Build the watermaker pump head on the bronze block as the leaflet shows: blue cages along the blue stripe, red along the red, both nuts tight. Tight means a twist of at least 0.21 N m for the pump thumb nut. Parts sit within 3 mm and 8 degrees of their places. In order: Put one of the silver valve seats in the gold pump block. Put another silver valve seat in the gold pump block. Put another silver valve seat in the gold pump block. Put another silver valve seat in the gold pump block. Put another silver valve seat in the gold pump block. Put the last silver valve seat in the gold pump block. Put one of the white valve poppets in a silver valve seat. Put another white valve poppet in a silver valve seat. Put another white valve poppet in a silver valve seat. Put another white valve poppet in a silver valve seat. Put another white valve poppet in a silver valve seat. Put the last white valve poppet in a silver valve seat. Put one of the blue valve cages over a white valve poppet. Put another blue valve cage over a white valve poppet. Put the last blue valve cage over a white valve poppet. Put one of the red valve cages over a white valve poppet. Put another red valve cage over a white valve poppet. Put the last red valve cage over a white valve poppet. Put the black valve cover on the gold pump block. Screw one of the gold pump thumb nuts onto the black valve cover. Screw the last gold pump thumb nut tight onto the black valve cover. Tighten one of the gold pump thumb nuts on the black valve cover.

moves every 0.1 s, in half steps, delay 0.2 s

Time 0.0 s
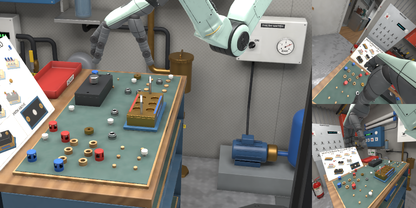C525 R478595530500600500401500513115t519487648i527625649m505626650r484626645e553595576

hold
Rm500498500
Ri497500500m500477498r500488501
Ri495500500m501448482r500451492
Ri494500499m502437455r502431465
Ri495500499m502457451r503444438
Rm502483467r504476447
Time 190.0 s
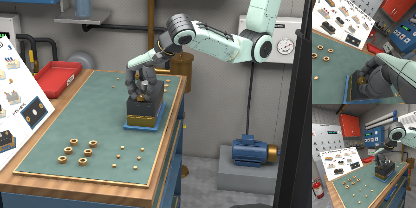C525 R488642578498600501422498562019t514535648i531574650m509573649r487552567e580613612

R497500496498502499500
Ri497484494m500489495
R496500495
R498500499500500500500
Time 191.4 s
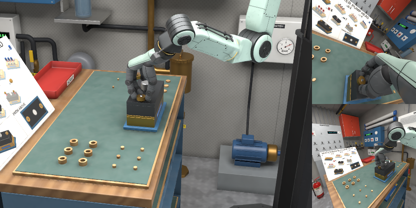C525 R488642578499600502422498563022t515533648i532576650m507571649r487552567e580613612

Rt503495500i500506500m500508500r500499502
Rt504492500i500508499m501513500r500498506
Rt503493500i500508500m501514501r500499507
R500498500t502497500m501507501r500499507
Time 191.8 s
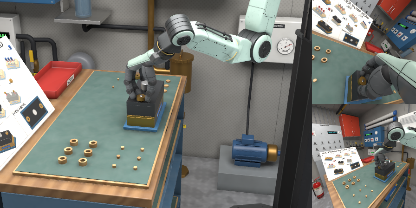C525 R488642578498600501422498563034t518528648i531582650m507580649r487550570e579612612

R500484500t501500500i500502500r500499506
R501470503500502500500t500501500r500499505
R499458522500492500500
R496454548500478500500
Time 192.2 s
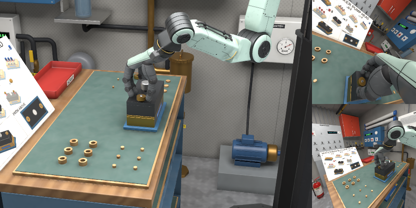C525 R488638578498600501422498563043t519525648i531587650m508587650r487549578e578612611

R493464574498472499500
R493482595500472500500
R494496602500472500500
R493502599500474500500
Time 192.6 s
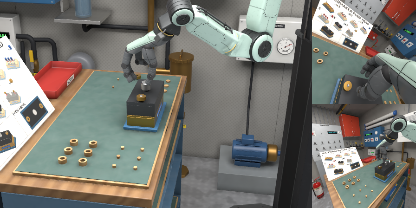C525 R487631593499600500412499547043t519525648i531587650m508587650r487549580e583614618

R493506596502476501500
R493512595502478501500
R494514593502478501500
R493516592501478503500
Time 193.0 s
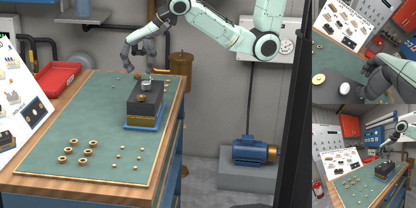C525 R485632615499600500404499529043t519525648i531587650m508587650r487549580e591615625

R493518592501480503500
R494520590502480501500
R493522592502478501500
R493524595502478501500
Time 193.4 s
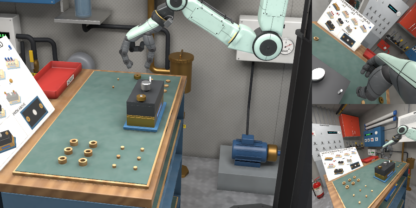C525 R484636635499600500401499512043t519525648i531587650m508587650r487549580e593615626

R493528596500478500500
R493532596500476500500
R493534595502476501500
R494540593503476499500
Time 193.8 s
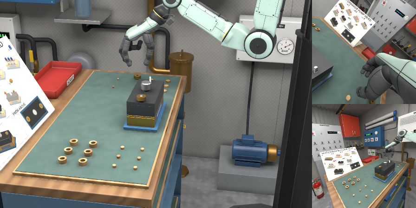C525 R483642656498600499400498494043t519525648i531587650m508587650r487549580e587615630

R493546587503476499500
R494550581502476501500
R496554566502478501500
R497550542500482500500
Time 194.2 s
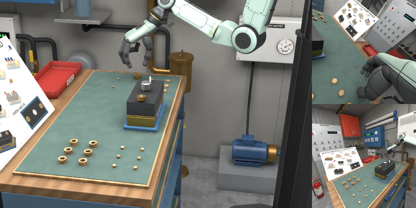C525 R481653676498600499403498475043t519525648i531587650m508587650r487549580e579612640

R500538521500488500500
R501516507502494501500
hold
hold
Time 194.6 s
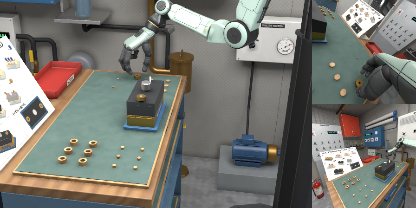C525 R481661682498600498406498465043t519525648i531587650m508587650r487549580e575611644

hold
R500522500t500503500i500497500m500497500
R500540500t500506500i500493500m500494500
R500530500t500509500i500490500m500491500
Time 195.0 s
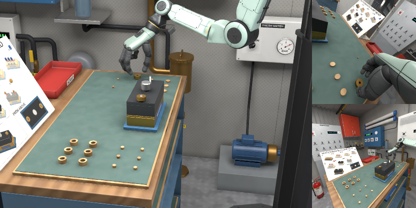C525 R481662682498600499406498465041t519526648i531586650m508586650r487549580e575611644

Rt500510500i500490500m500490500
R500500500t500506500i500495500m500495500
Rt500496500i500499500m500495500
Rt500502499i499497499m500499499
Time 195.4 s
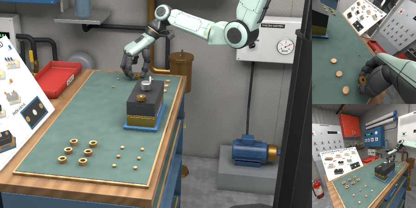C525 R481666682498600499406498465023t519534649i531576650m508576650r487549580e575611644

R501498498t501507498i499495499m500498499r500500498
R502480492t501512497i499495498m500498498r500500496
R504458480m500497499
R509446455t501510498i499494499m500496499r500500497
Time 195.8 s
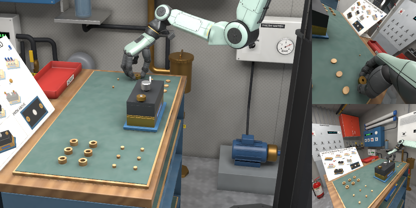C525 R481665682498600499406498465022t519534648i531575650m508575649r487549577e576611643

R514440433501500498500i499494499r500500497
R518442418r500500497
R518448414r500500497
R519454412r500501497
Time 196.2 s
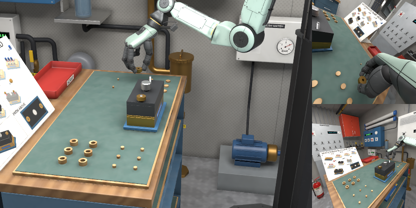C525 R484652668499600500406499465022t520535648i531576650m508575650r487549573e581613637

R517454411
R518456409r500501497
R519460408
R520464406
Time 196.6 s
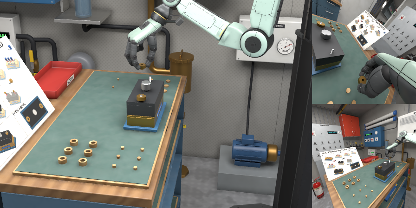C525 R488642648499600500406499465022t520535648i531575650m508575650r487550570e589615630

R520468406r500502499
R521474409
R518484414
R513500434
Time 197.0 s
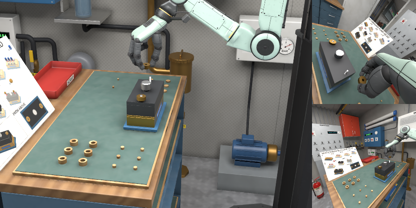C525 R492635627499600500406499465022t520535648i531575650m508575650r487552568e595615626

R509514459
R503512481
R500504496
R500500500
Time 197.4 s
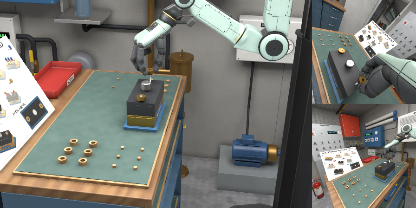C525 R494636617499600500406499465022t520535648i531575650m508575650r487552568e599615626

hold
hold
R502502501
R504504502
R502508501
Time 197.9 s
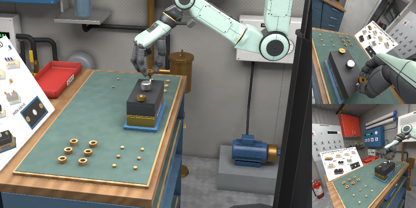C525 R494636617499600500406499465022t520535648i531575650m508575650r487552568e600615626

R500510500
R500512500
R502514501
R500512500
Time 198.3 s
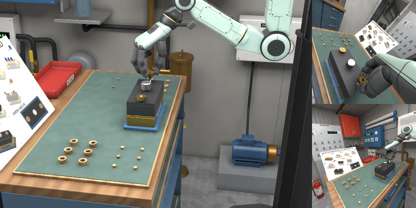C525 R495638617499600500406499465022t520535648i531575650m508575650r487552568e601615626

R500510500
R500506500
R500504500
hold
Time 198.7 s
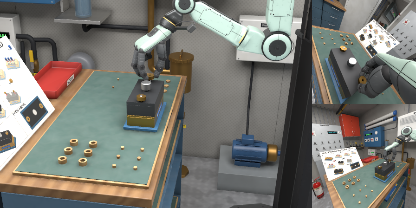C525 R495641617499600500406499465022t520535648i531575650m508575650r487552568e602615626

hold
R506500501t500505499i500497499m500498499
R513500505t501500500i500499500m500499500
R514500512t500499500i499500500m500500499
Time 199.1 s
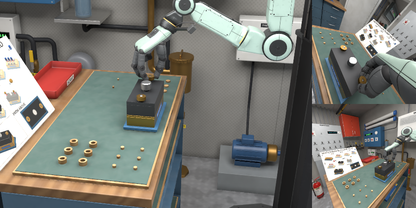C525 R495641617499600499406499465022t519535648i531576650m508576650r487552568e602615625

R512500520t500498500i499499499m500499499
R506502531t500497500i499497499m500498499
R497502535i499495498m500499499
R472502517t500498500i498491498m500501500
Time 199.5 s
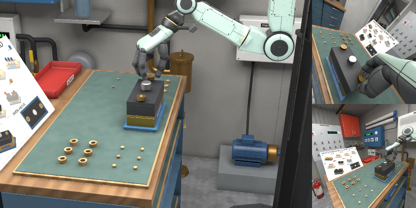C525 R496640621498600499406498465029t520533648i532586652m508577650r487552568e603615625

R455502491t500499500i498489498
R472500473t500501500i499497499m500502500r500499502
R502500467t500501500i500502500r500498506
R517498466r500497507
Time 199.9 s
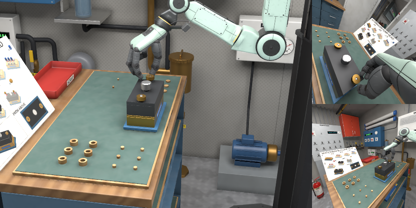C525 R489641621499600500406499465027t519532648i530577650m508579650r487552568e596615626

R519500462
R513500457t511506500i500501500
R510500457t512510500
R528502483t508512499
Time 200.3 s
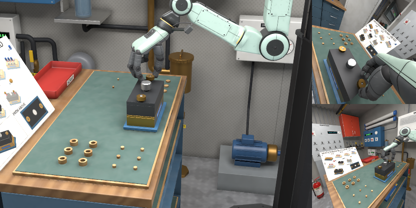C525 R493641614499600500406499465036t516524649i531580650m508579650r487549575e600615626

R547502514t502505499r500500501
R531500531t498499500r500500503
R502498533t496498500r500500503
R487502536t497498500
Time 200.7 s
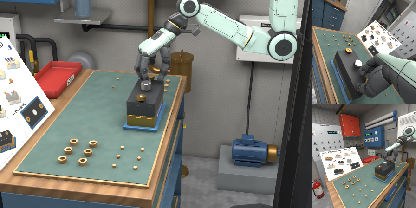C525 R499641613498600499406498465029t523535648i531580650m509586651r487549576e607615625

R484504541501502498500m499489497
R490502543m499488497
R491500541i499495499m499492498
R472500517i499491499m500499500
